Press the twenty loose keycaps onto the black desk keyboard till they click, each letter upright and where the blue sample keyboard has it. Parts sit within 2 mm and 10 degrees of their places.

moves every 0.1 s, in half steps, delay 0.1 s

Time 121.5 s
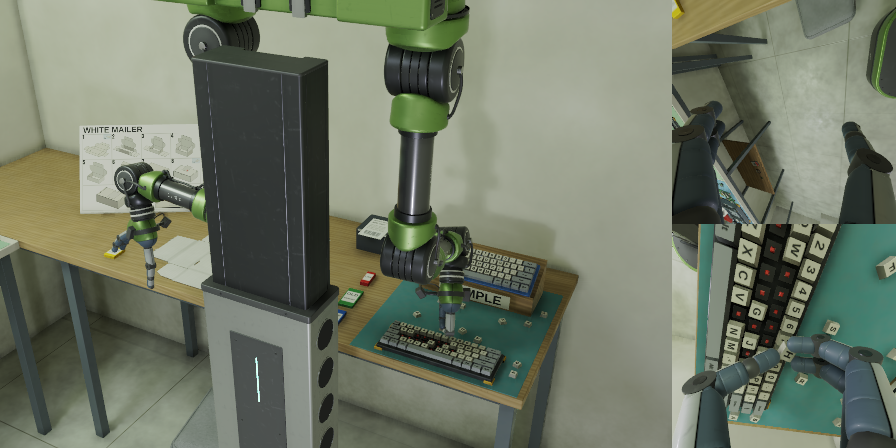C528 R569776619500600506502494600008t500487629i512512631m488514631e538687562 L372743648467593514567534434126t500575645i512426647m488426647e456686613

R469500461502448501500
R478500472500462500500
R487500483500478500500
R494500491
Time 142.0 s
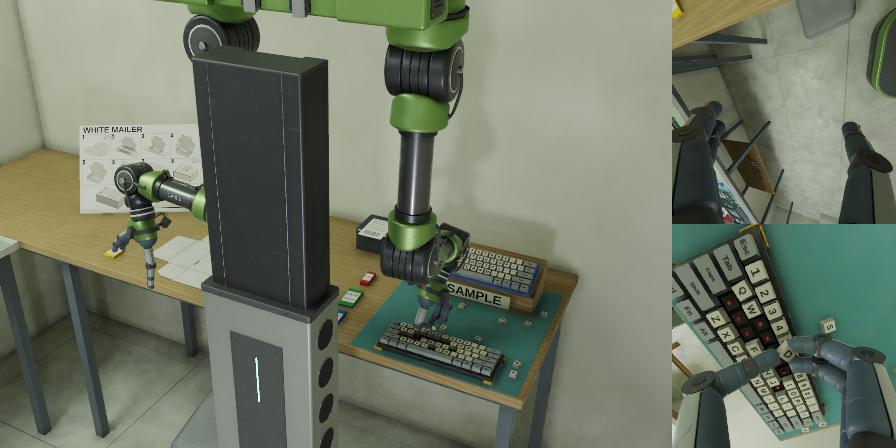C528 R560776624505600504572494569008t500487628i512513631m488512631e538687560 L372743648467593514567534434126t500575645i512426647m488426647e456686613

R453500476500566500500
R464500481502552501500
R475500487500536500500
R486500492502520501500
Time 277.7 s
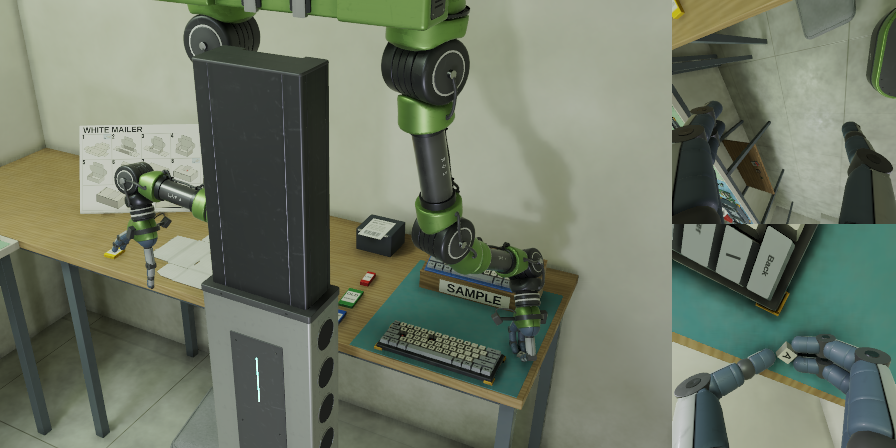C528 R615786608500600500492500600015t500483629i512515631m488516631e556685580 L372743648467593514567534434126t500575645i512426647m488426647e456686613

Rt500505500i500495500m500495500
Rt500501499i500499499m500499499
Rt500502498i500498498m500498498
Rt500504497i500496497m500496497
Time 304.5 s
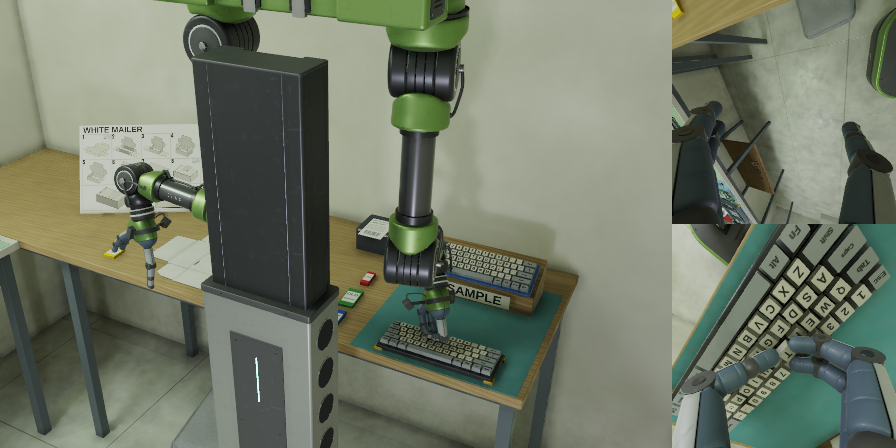C528 R561779619498600507471493595009t500487629i512513631m488512631e538686557 L372743648467593514567534434126t500575645i512426647m488426647e456686613

Rt500496500i500504500m500504500
Rt500495500i500504500m500505500
hold
hold
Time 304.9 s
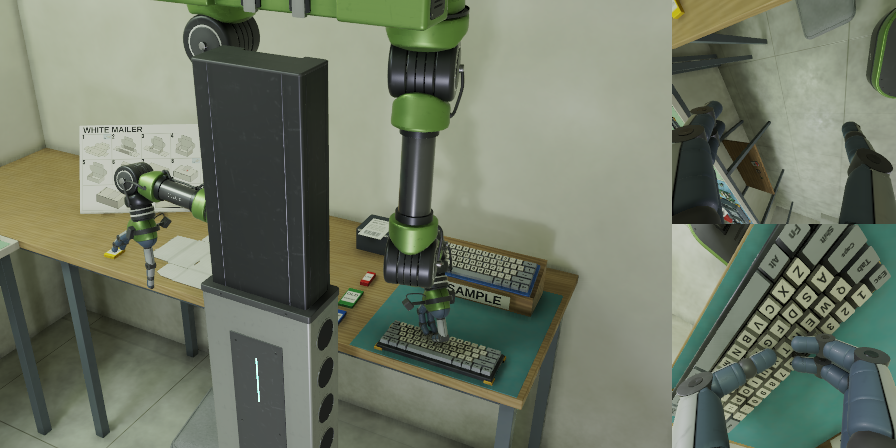C528 R561779620498600507471493595016t500483629i512516631m488515631e538686557 L372743648467593514567534434126t500575645i512426647m488426647e456686613

hold
R500494497
R500488497
hold
hold
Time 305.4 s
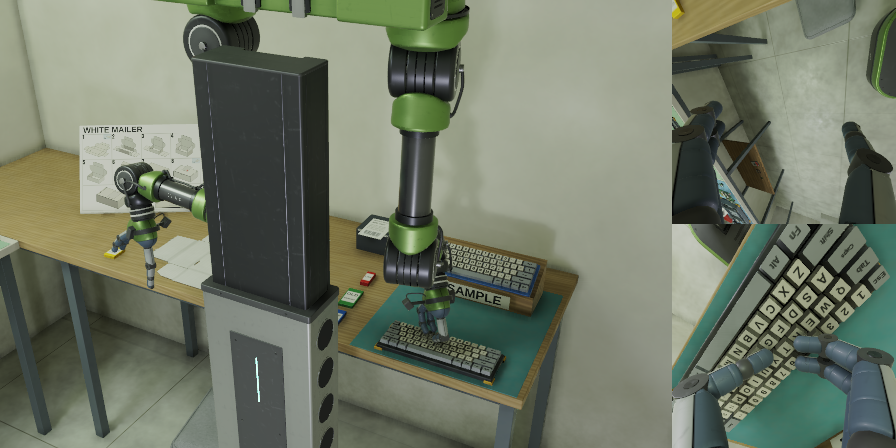C528 R561779619498600507471493595020t500481629i512518631m488518631e538686556 L372743648467593514567534434126t500575645i512426647m488426647e456686613

hold
hold
R499498509
R495498516502500501500
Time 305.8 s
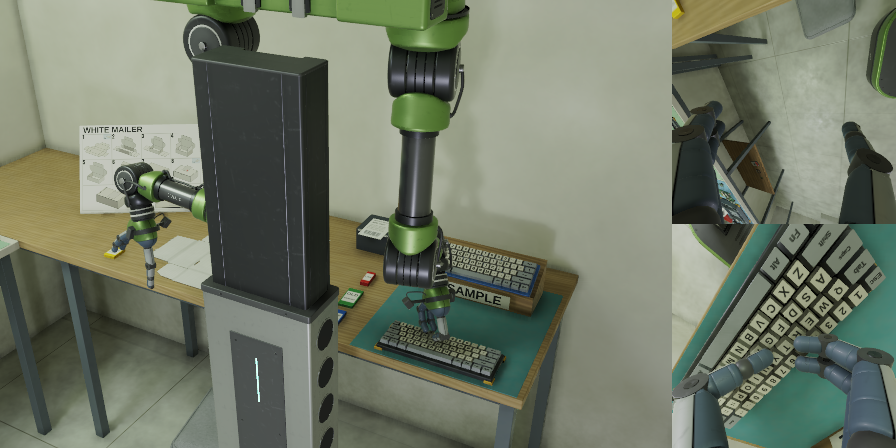C528 R561778619498600507471493595020t500481629i512518631m488518631e538686556 L372743648467593514567534434126t500575645i512426647m488426647e456686613

R492498524503500502500
R492502524505500504500
R494506518
R497510510
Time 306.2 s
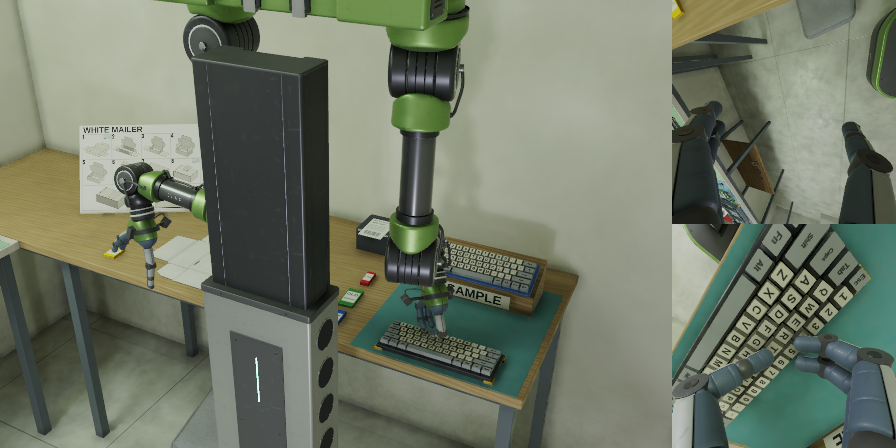C528 R560778623497600508471491595020t500481629i512518631m488518631e538687558 L372743648467593514567534434126t500575645i512426647m488426647e456686613

R499512504
R500510500
hold
hold
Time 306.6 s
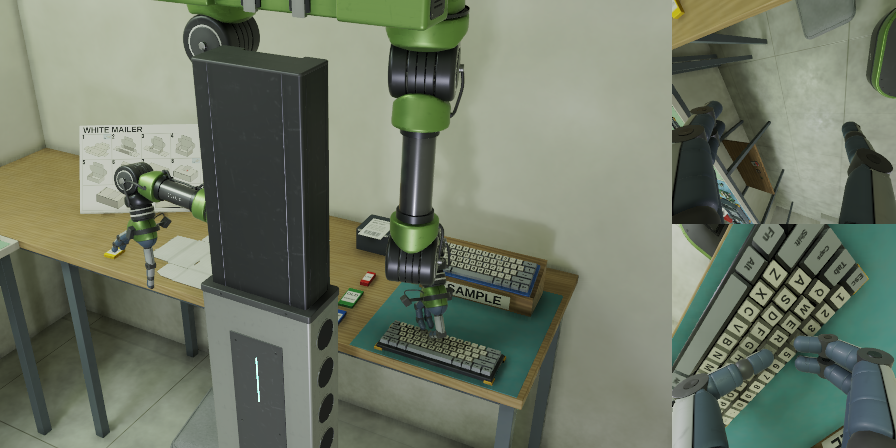C528 R560779624497600509471491595019t500481629i512518631m488518631e539687559 L372743648467593514567534434126t500575645i512426647m488426647e456686613

hold
R499488494503496500500t500490501i500508500m500509500
R501470488503490500500t500493502i500504500m500504500
R502438477504480501500t500486501i500512500m500512500
R503412468506472502500t500497500i500504500m500503500
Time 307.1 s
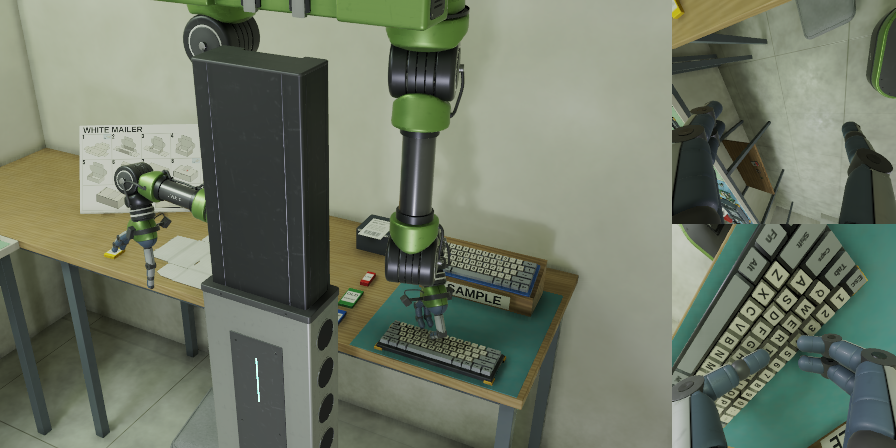C528 R560778623497599510469490594030t500475630i512522631m488523631e538687558 L372743648467593514567534434126t500575645i512426647m488426647e456686613

R503396458506466502500t500491502i500511502m500511502
R504392456506466502500t500497502i500504500m500504500
R503406462506472502500t500490509i500511509m500511509
R502428474503478502500t500488513i500515514m500515514
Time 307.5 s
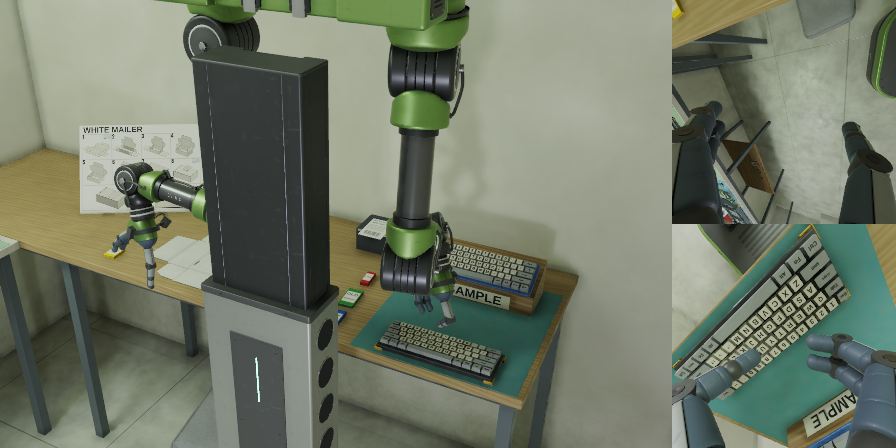C528 R560763618494599512454487588047t500467632i512531632m488531632e535684546 L372743648467593514567534434126t500575645i512426647m488426647e456686613

R501456486t500478512i500521513m500521513
Rt500478507i500525507m500526507
Rt500472502i500527502m500527502
Rt500482501i500517501m500517501
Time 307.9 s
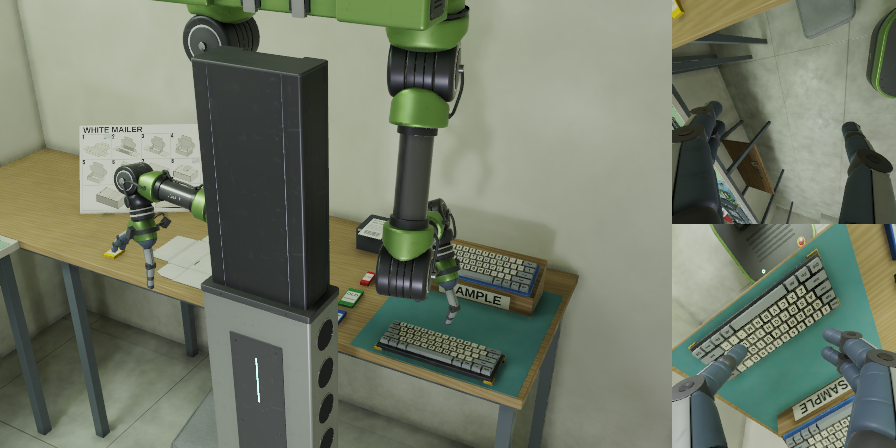C528 R561754615492599513446485583089t500446645i512553646m488553646e533683540 L372743648467593514567534434126t500575645i512426647m488426647e456686613

R501500498t500490501i500511500m500511500
Rt500494500i500505500m500505500
hold
Rm500501500
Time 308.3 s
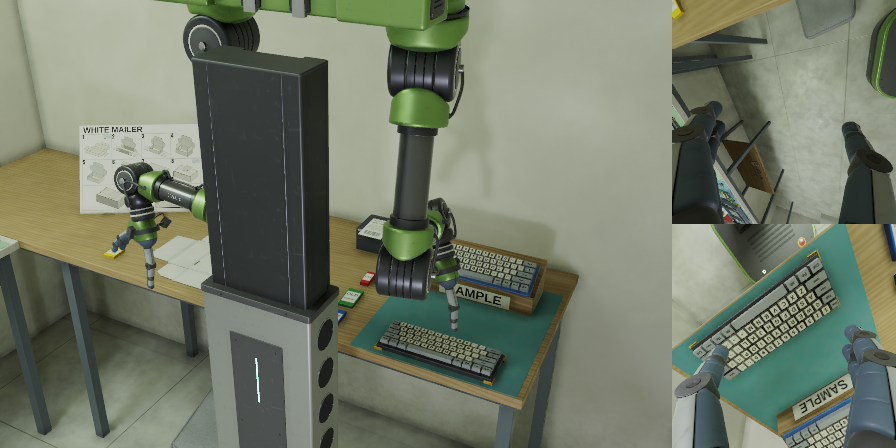C528 R561753615492599513446485583126t500427646i512574647m488574647e533683540 L372743648467593514567534434126t500575645i512426647m488426647e456686613

hold
hold
hold
hold
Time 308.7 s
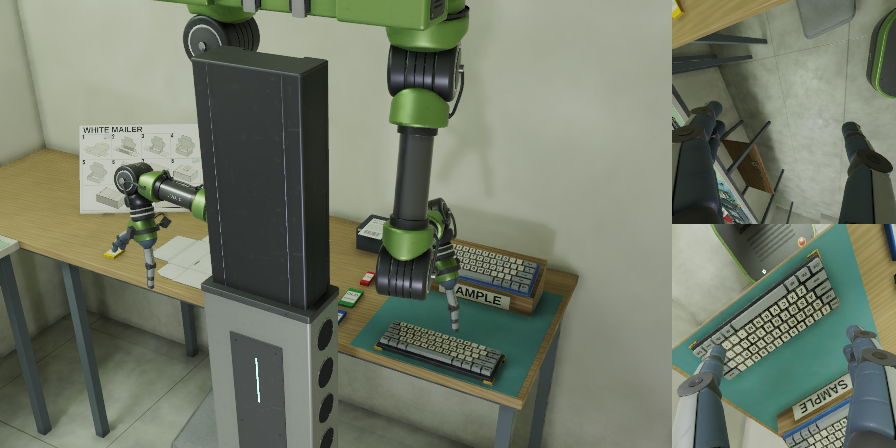C528 R561753615492599513446485583126t500425646i512575647m488574647e533683540 L372743648467593514567534434126t500575645i512426647m488426647e456686613

hold
hold
hold
hold
